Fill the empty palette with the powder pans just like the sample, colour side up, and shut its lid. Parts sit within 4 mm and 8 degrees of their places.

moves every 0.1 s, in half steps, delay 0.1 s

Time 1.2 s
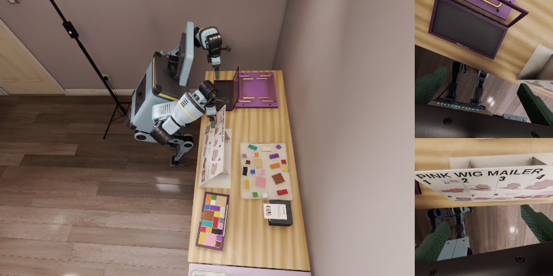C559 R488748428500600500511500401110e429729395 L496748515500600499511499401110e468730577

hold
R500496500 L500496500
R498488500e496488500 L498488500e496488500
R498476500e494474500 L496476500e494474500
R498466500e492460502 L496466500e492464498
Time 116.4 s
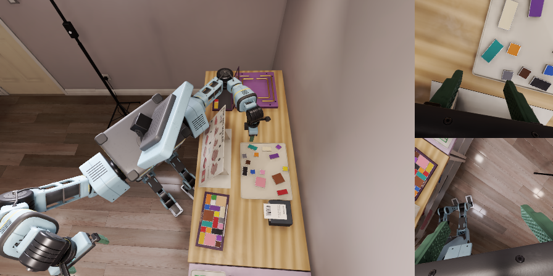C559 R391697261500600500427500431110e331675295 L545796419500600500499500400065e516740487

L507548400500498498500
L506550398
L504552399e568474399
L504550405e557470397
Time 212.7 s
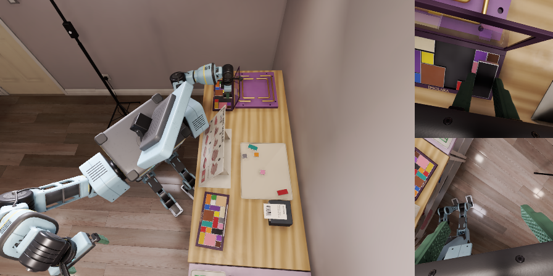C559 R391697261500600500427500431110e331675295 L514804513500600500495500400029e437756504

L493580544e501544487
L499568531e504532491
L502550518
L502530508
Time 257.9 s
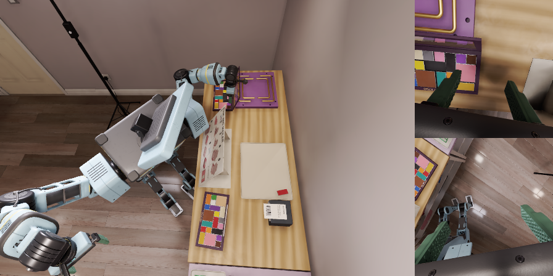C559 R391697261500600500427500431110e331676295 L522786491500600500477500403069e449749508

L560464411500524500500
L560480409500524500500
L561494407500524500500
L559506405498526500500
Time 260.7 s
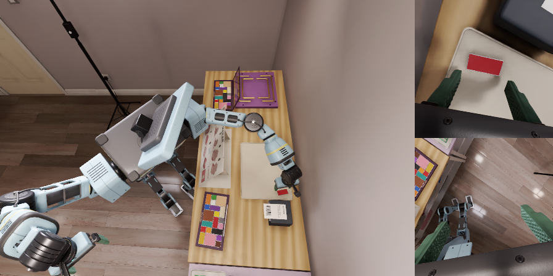C559 R391697261500600500427500431110e331676295 L584819348500600500401500484069e540738406

L505508493
hold
L500500500
hold
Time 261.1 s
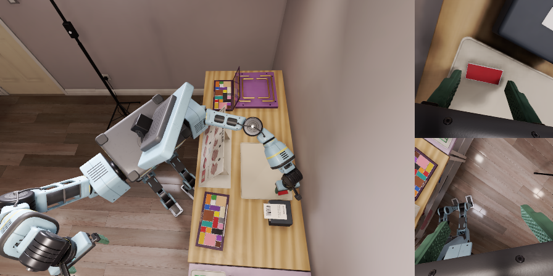C559 R391697261500600500427500431110e331676295 L584820347500600500401500484069e540739405

L500506498
L502514498
L502520498
L502518498
L500512498
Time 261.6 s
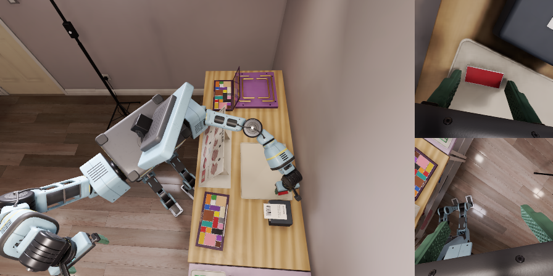C559 R391697261500600500427500431110e331676295 L585823347500600500401500484069e539741403

L500508498
hold
L500502500
hold
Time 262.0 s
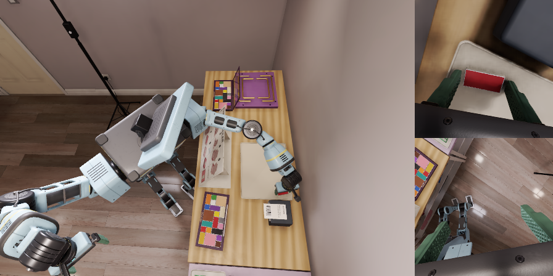C559 R391697261500600500427500431110e331676295 L585824346500600500401500484069e539742402

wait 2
L500500500498500500486
hold
L500500500500500500500
hold
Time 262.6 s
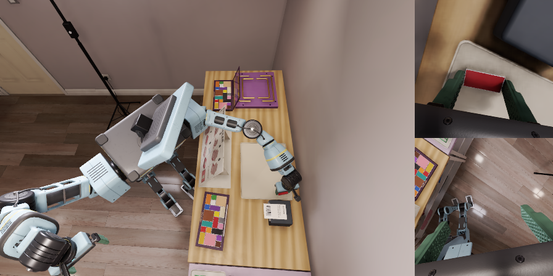C559 R391697261500600500427500431110e331676295 L585824346500600499401500484059e539742403

L500490500
L499472504500500500495
L492460520
L484458549
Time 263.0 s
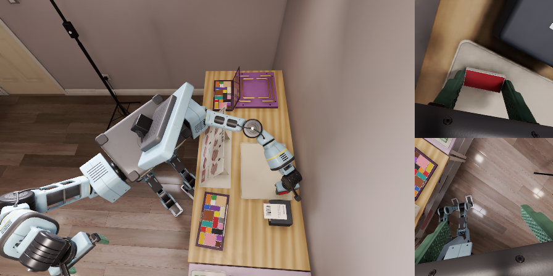C559 R391697261500600500427500431110e331676295 L584821347501600499401500484059e541738406

L476466575500494502500
L469478593500488502500
L467486603500484502500
L472488606500482502500
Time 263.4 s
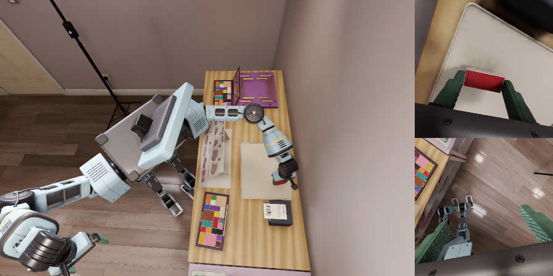C559 R391697261500600500427500431110e331676295 L579814364501600499402500478059e542730429

L475490608500480502500
L475494610502478500500
L473494610502478500500
L473488610500478502500
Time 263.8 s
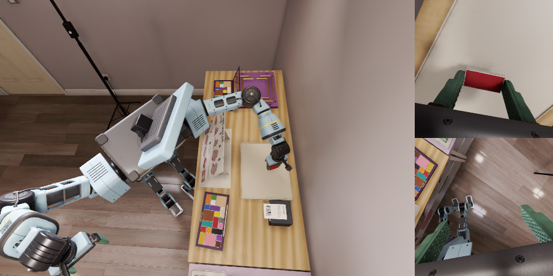C559 R391697261500600500427500431110e331676295 L573812387501600500407501464059e538729453

L473484610500476502500
L473484610500474502500
L475486608502474502500
L476486606502474500500e431554589
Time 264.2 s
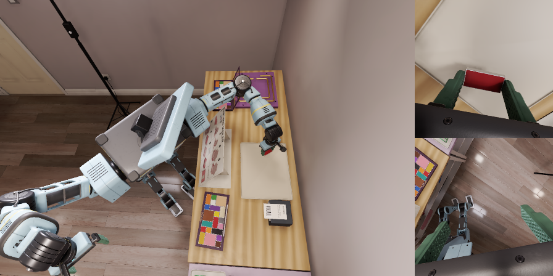C559 R391697261500600500427500431110e331676295 L567809411500600499415500447059e525738477

L476482604502474500500e427548577
L474476604502474502500e423548568
L471468603500472502500e421548558
L467464599500472500500
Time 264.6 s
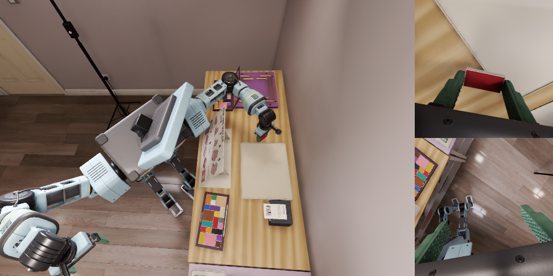C559 R391697261500600500427500431110e331676295 L562805433500600500427500432059e508749493

L460462597502474500500
L456460589502474502500
L451458584500472502500e425510533
L444454582500472502500e418482538
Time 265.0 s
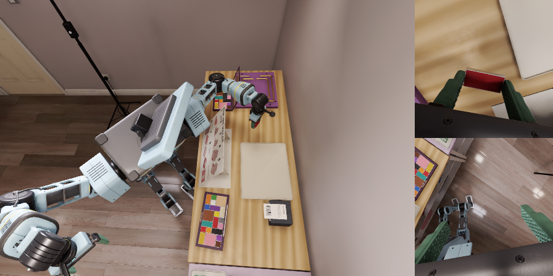C559 R391697261500600500427500431110e331676295 L553796453500600500442500418059e491756501

L438454581500474502500e416474535
L432456574500476502500e414486527
L427464569500476502500e407486523
L423472570500474502500e400480518
